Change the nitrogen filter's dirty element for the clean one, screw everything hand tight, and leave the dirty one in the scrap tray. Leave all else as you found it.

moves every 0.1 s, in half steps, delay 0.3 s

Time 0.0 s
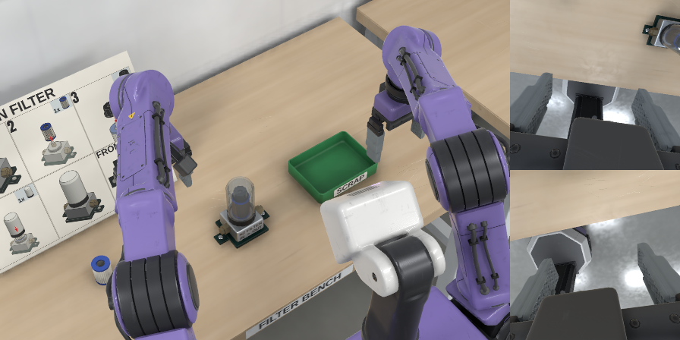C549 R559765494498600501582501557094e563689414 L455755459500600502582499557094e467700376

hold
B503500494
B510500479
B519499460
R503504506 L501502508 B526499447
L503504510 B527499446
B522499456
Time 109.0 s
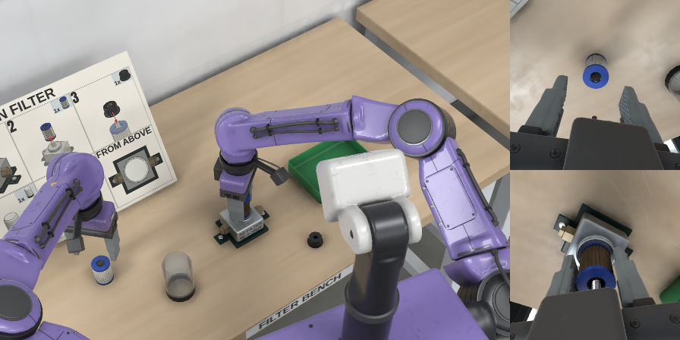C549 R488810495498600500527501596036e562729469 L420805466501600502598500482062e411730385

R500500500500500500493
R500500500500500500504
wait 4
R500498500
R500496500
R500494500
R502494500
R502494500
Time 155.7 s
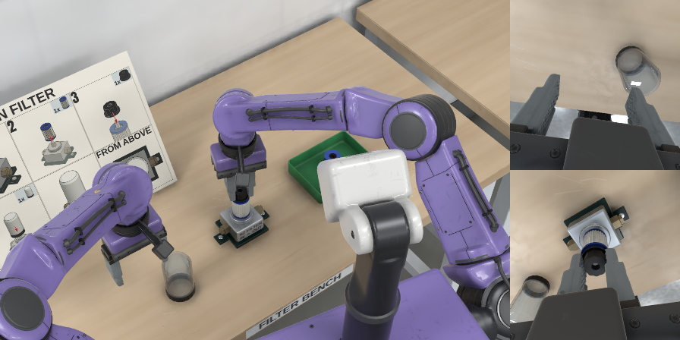C549 R487799495499600501599501511026e556715458 L444793448500600502582499557078e420711373

R498504498500638500500e468488463
R498504498500638500500
R498504500500636500500
R498504500500628500500
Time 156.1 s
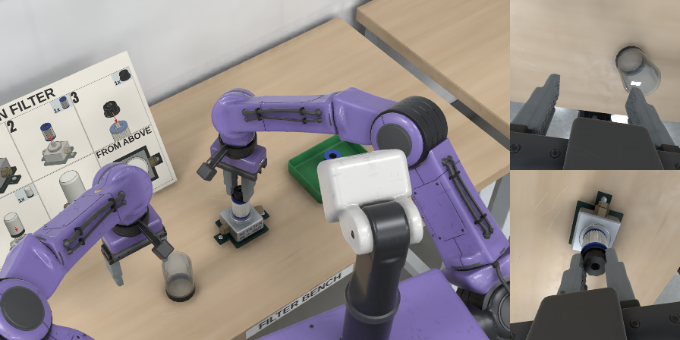C549 R486799495500600501578501438026e551712451 L444793448500600502582499557078e420711373

R498504500500592500500
hold
R498504500500518500500
hold
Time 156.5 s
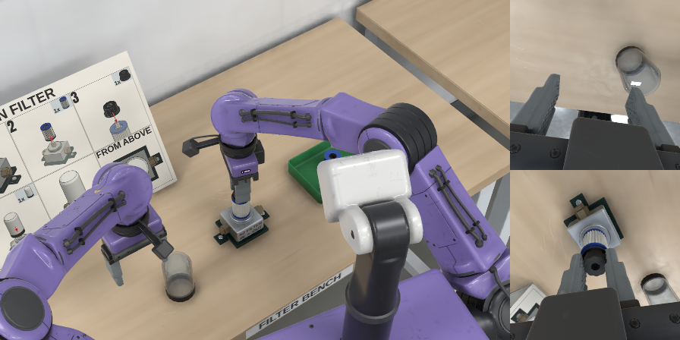C549 R486799496501600501513501401026e546711446 L444793448500600502582499557078e420711373

hold
hold
R498504500500498498515
hold
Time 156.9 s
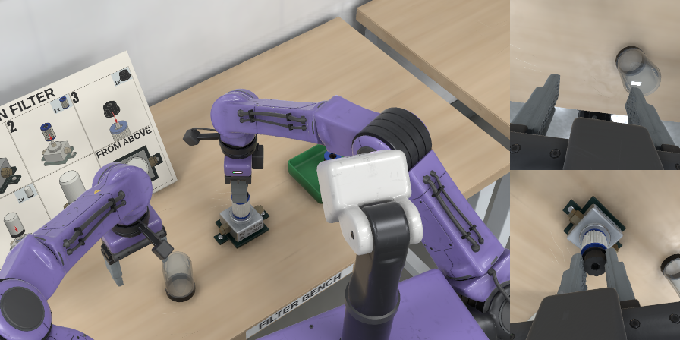C549 R486799496501600501498501400026e545711445 L444793448500600502582499557078e420711373

hold
R500500498500498500500
hold
hold
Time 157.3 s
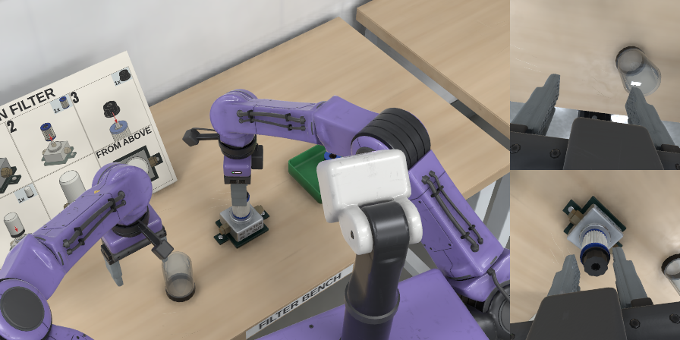C549 R485799497502600501498501400041e544712445 L444793449500600502582499557078e420711373

hold
hold
R500500500500476500500
R500500500500434500500
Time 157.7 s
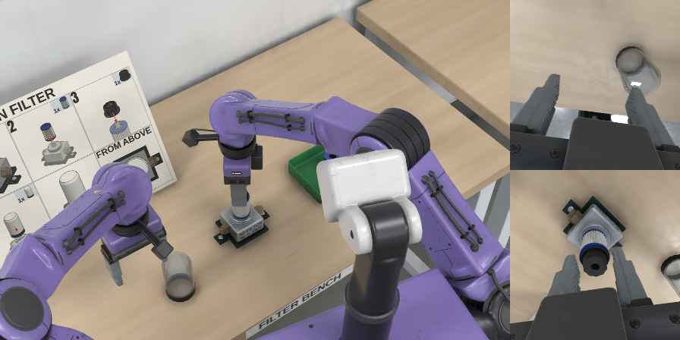C549 R485799496502600501499501400041e545712445 L444793449500600502582499557078e420711373

R500500500500396500500e527502531
R500500500500374500500
R502500500500366500500
R502500500500364500500
R502498500500362500500e536516541
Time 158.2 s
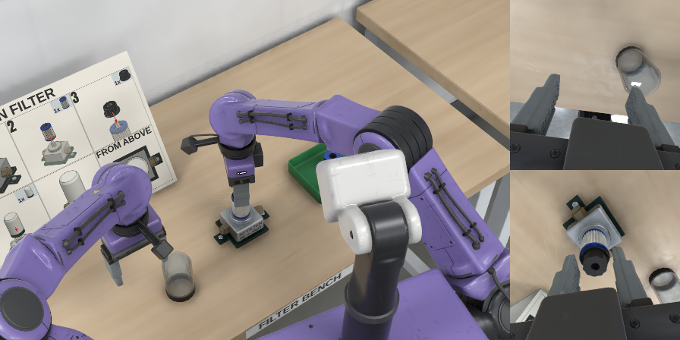C549 R485799496501600501536501407041e548712449 L444793449500600502582499557078e420711373

R500498500500364500500
R500498500500364500500
R500500502500364500500
R500500500500364500500e530526539
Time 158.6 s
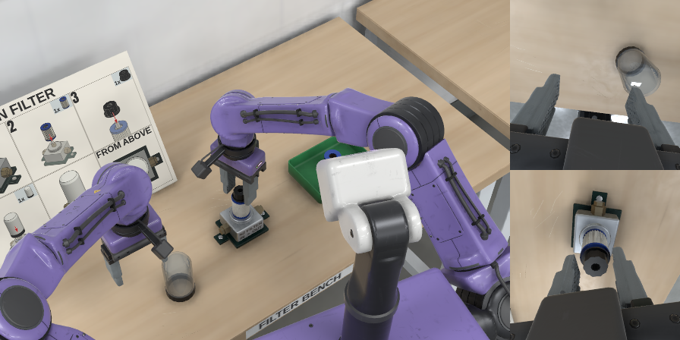C549 R486799495500600502591501459041e554714455 L444793449500600502582499557078e420711373

R500500500500364500500
R500498500500364500500
R500500502500364500500e526534536
R502500502500364500500
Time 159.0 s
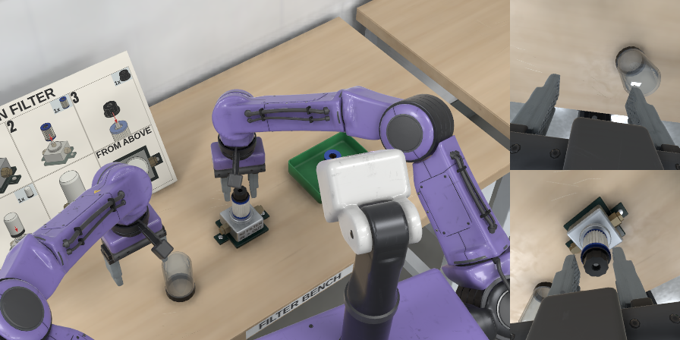C549 R487799495499600502593501535041e559718461 L444793449500600502582499557078e420711373

R500500500500364500500
R500500500500364500500e521538530
R500500500500362500500
R500500500500362500500
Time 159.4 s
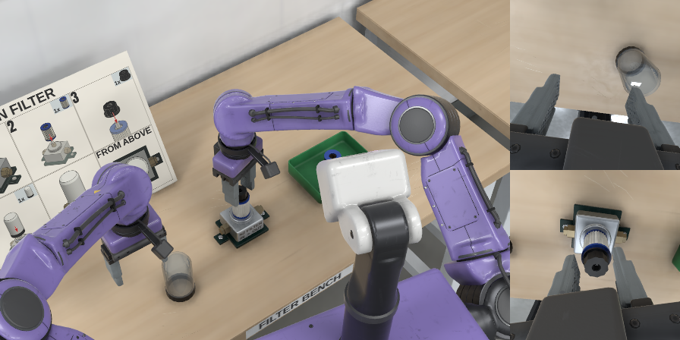C549 R488799495498600500541501591041e563723467 L444793449500600502582499557078e420711373

R500500500500364500500e514540523
R500500500500364500500
R502500500500364500500
R502500500500364500500e512540519
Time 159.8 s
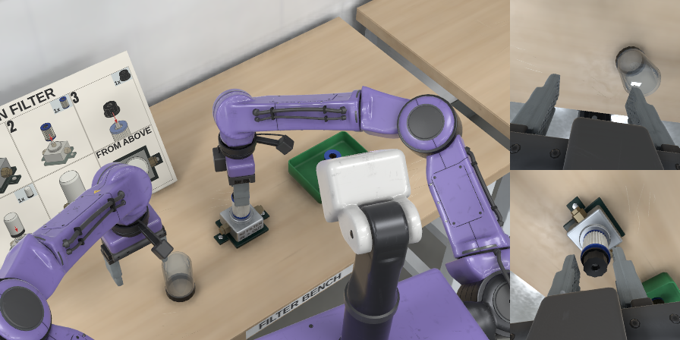C549 R488799496499600499464501593041e566729471 L444793449500600502582499557078e420711373

R500500500502364500500
R500500500500364500500e508544517
R500500500500364500500
R500500500500364500500
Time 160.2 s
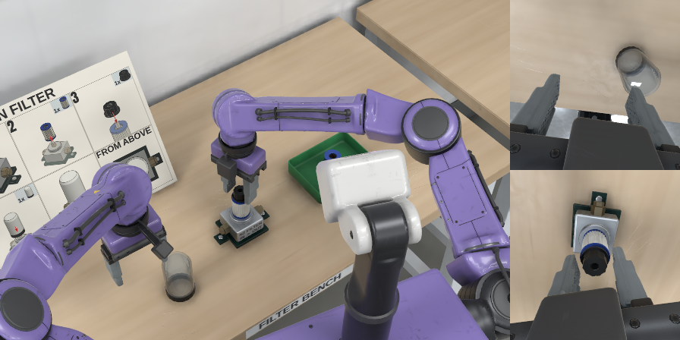C549 R488799497500600498409501541041e568736474 L444793449500600502582499557078e420711373

R500500500500362500500e505542510
R502500500500362500500
R502500500500364500500
R500500500500364502500e503542508
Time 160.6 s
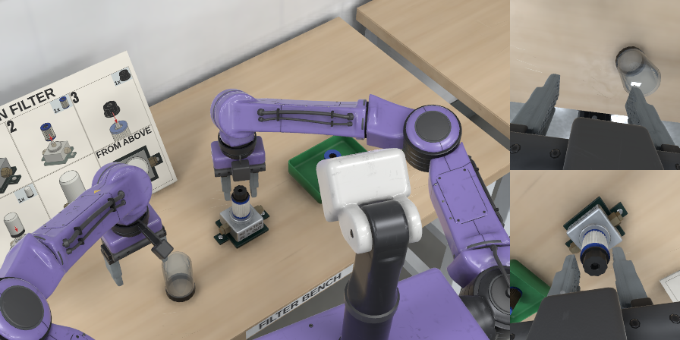C549 R487799498502600499406501465041e568742476 L444793449500600502582499557078e420711373

R500500500500364502500
R500500500500386500500
R500500500500428500500
R500500500
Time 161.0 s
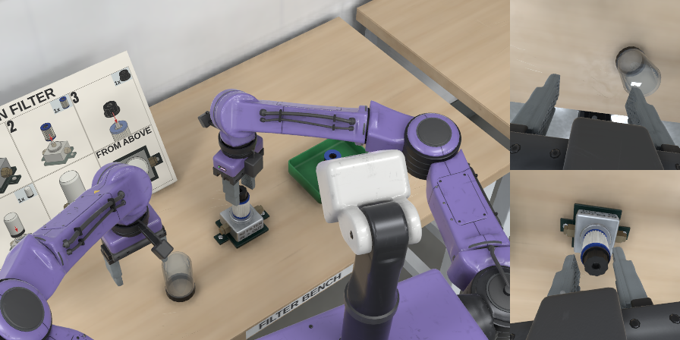C549 R486799497502600500459501409041e569749478 L444793449500600502582499557078e420711373

hold
hold
hold
R500500500500500500460
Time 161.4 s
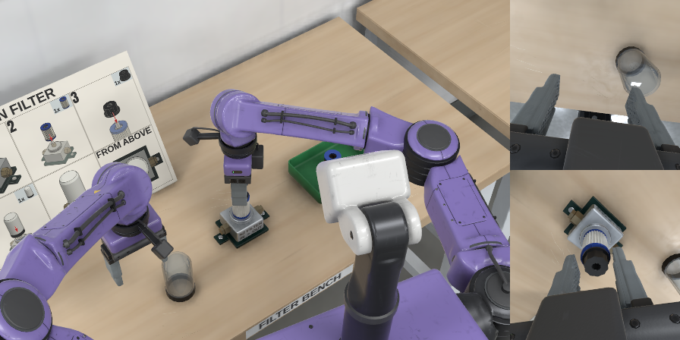C549 R486799496501600501499501400041e569751478 L444793449500600502582499557078e420711373

hold
hold
hold
hold
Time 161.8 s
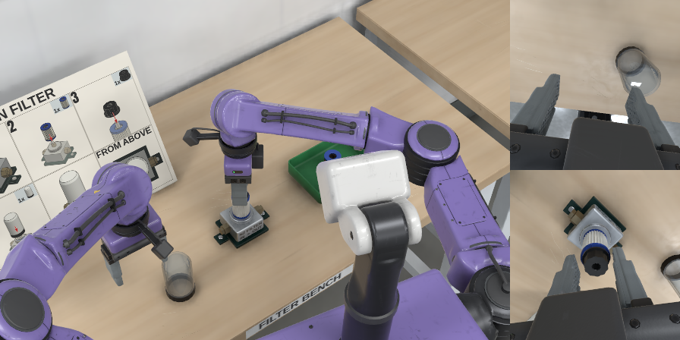C549 R486799496501600500499500400026e569751478 L444793449500600502582499557078e420711373

hold
R500500500502544500500e500492500
R500500500502588500500
R500500500500624500500e500468496
R500500500500634500500
R500500500500636500500e499464494
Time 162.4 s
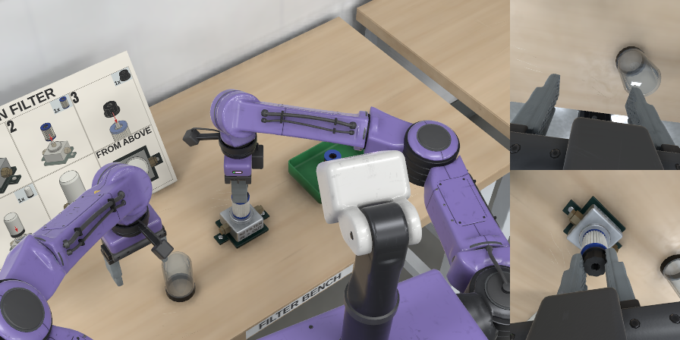C549 R486799496501600500489500401026e569750478 L444793449500600502582499557078e420711373

R500500500500636498500
R500500500500636498500
R500500500500638498500e493460489
R500500500500638498500
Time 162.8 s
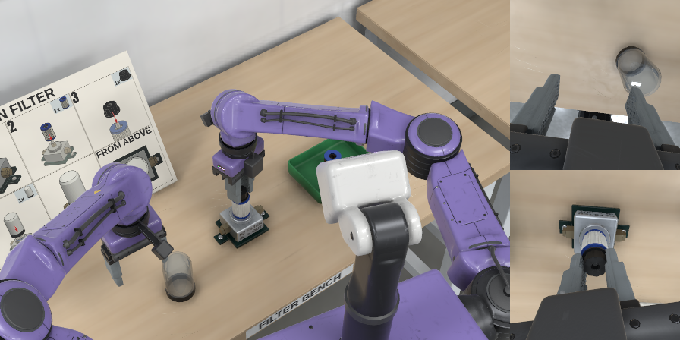C549 R486799497501600499423500436026e569744477 L444793449500600502582499557078e420711373

R500500500500638498500
R500500500500636500500e490462485
R500502500500636500500
R500502500500636500500
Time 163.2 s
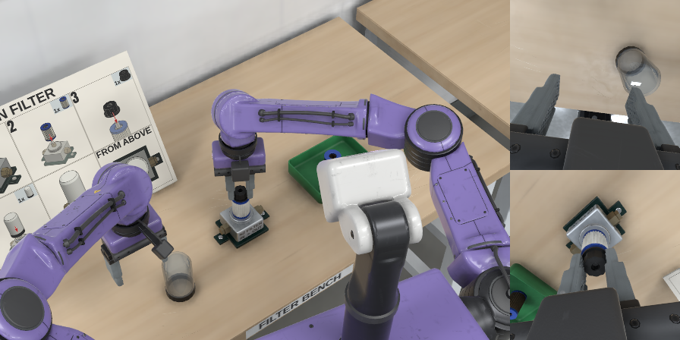C549 R487799497500600498400500509026e568737475 L444793449500600502582499557078e420711373

R500502500500636500500e486462481
R500502500500636500500
R500502500500638500500
R500502500500638500500e481466476
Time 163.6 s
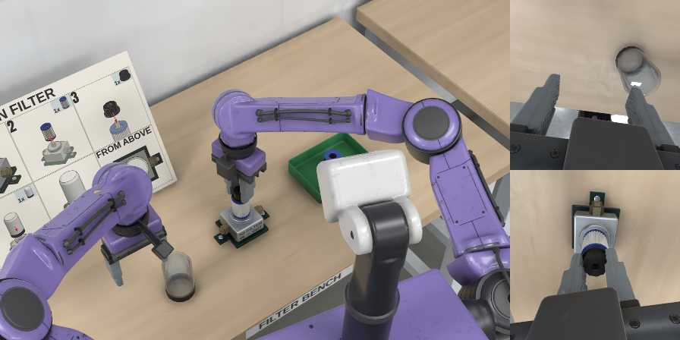C549 R488799497499600499436500577026e566730472 L444793449500600502582499557078e420711373

R500502500500638500500
R500502500500636500500
R500502500500636500500e477466470
R498502500500636500500
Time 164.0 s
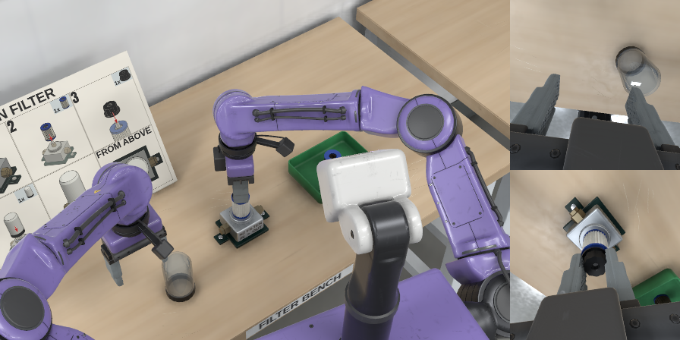C549 R488799496498600500509500600026e564724468 L444793448500600502582499557078e420711373

R498502500500636500500
R498502500500636500500e472472467
R498502500500636500500
R498502500500638500500
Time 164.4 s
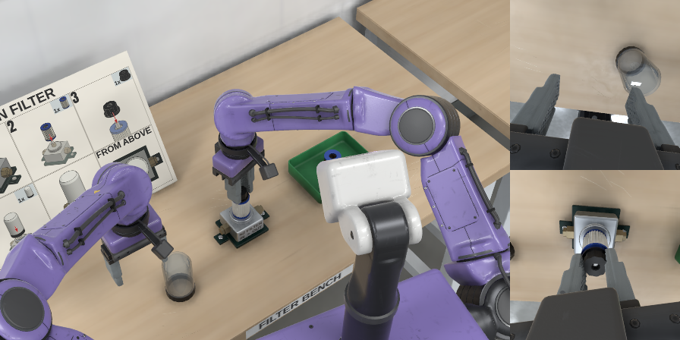C549 R488799495498600501577501564026e559719462 L444793449500600502582499557078e420711373

R498502500500638500500
R498502500500638500500e470482465
R498502500500636500500
R498502500500636500500
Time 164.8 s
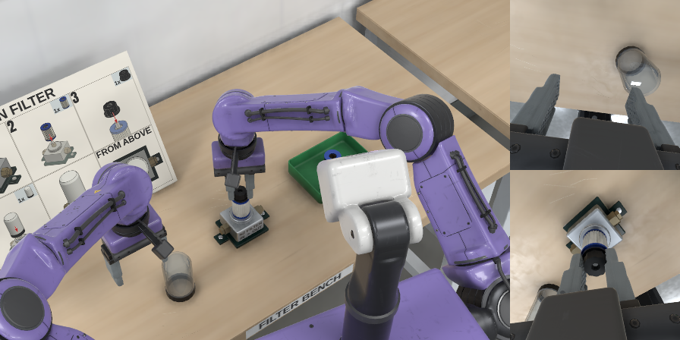C549 R487799495500600502600501491026e554714456 L444793449500600502582499557078e420711373

R498502500500636500500
R498504500500636500500
R498504500500630500500e468496465
R498504500500592500500
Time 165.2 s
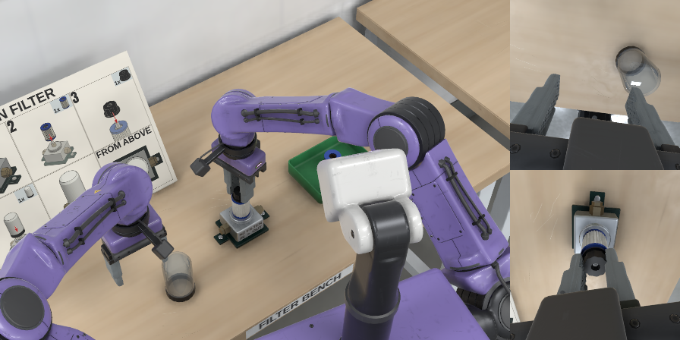C549 R486799495501600501564500423026e549712450 L444793449500600502582499557078e420711373

R498502500500550500500
hold
hold
hold
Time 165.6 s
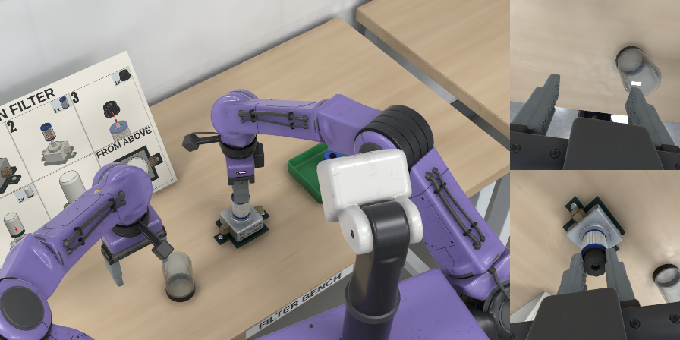C549 R486799496501600501503500400026e545711446 L444793448500600502582499557078e420711373

R498502500500500498515
hold
hold
R500500498
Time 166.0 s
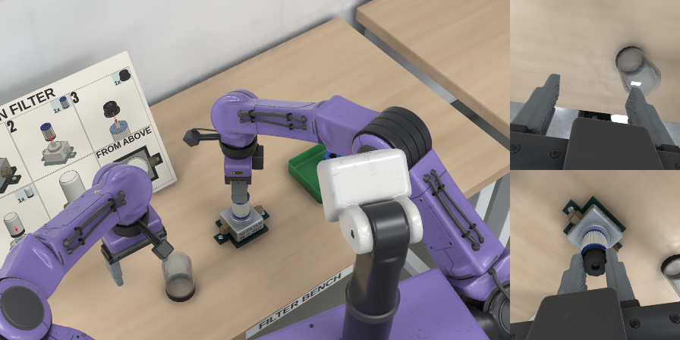C549 R486799496501600500499501400028e545711445 L444793449500600502582499557078e420711373

R502500498
hold
hold
hold
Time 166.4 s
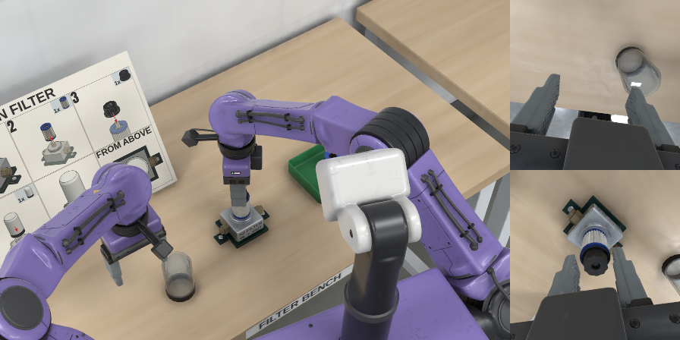C549 R485800496502600500498500400041e545712445 L444793449500600502582499557078e420711373

R500500500500492502500
R500500500500454502500
R500500500500412500500
R500500500500380500500e532506535
R500498500500366500500
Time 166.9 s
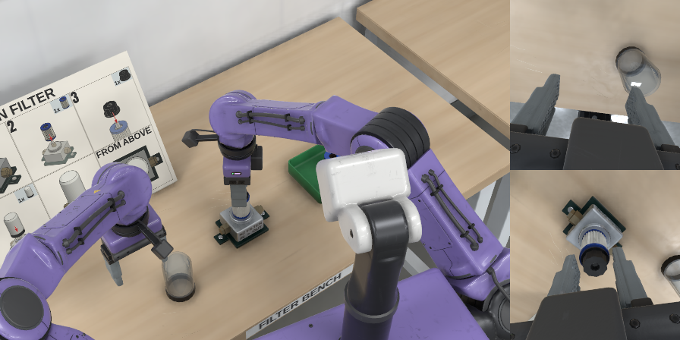C549 R486800496502600501501500400041e545711446 L444793449500600502582499557078e420711373

R500498500500362500500
R500498500500360500500
R500500500500360500500e534518541
R500500500500362500500
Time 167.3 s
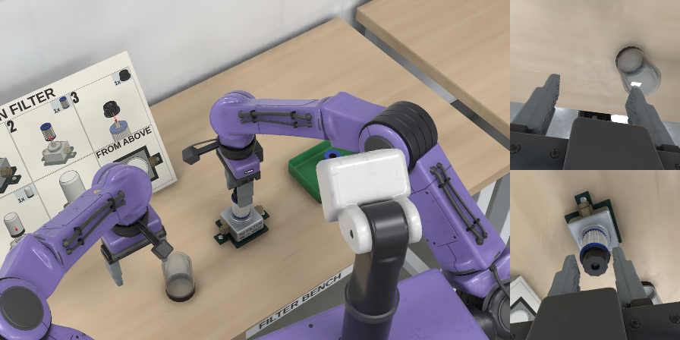C549 R486800495501600501562501421041e550713452 L444793449500600502582499557078e420711373

R500500500500362500500
R500500500500362500500
R502500500500360500500e532530539
R500500500500360500500
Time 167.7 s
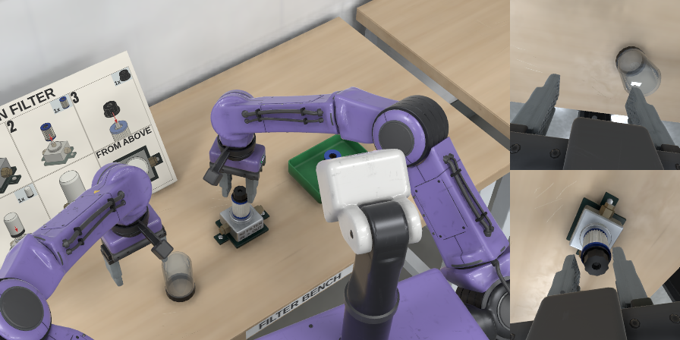C549 R486799495500600502599501490041e556715458 L444793449500600502582499557078e420711373

R500500500500360500500
R500500502500362500500e524536536
R500500500500362500500
R500500500500362500500
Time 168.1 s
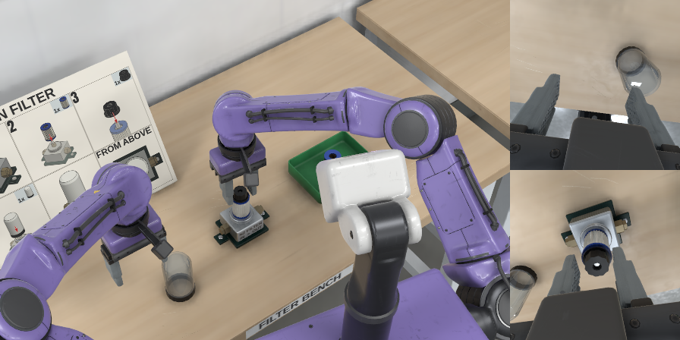C549 R488799495499600501576501565041e560720464 L444793449500600502582499557078e420711373

R500500500500362500500e519538528
R500500500500362500500
R500500500500362500500
R500500500500360500500e514542523
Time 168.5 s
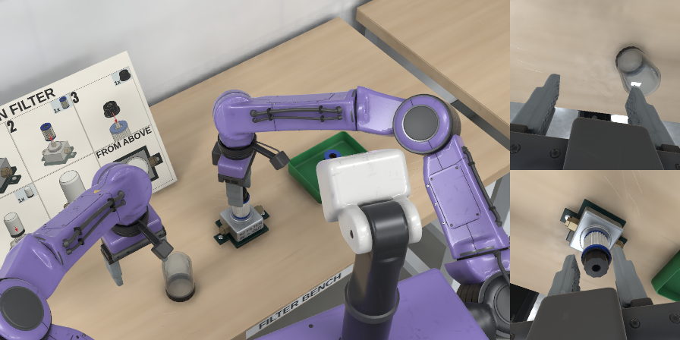C549 R488799496498600499507501600041e564726469 L444793449500600502582499557078e420711373

R500500500500360500500
R502500500500368500500
R502500500500406500500
R502500500500448500500
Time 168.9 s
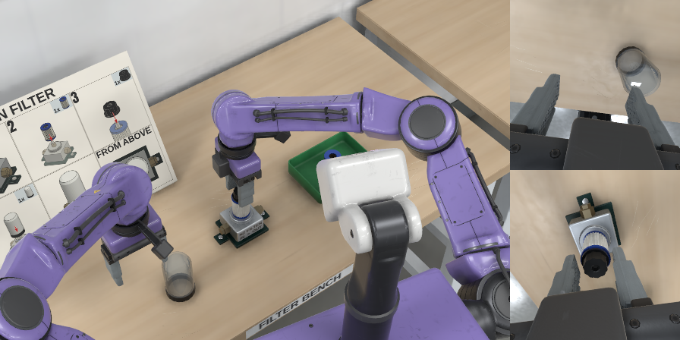C549 R488799497499600498433501575041e567733473 L444793449500600502582499557078e420711373

hold
R500500500
hold
hold
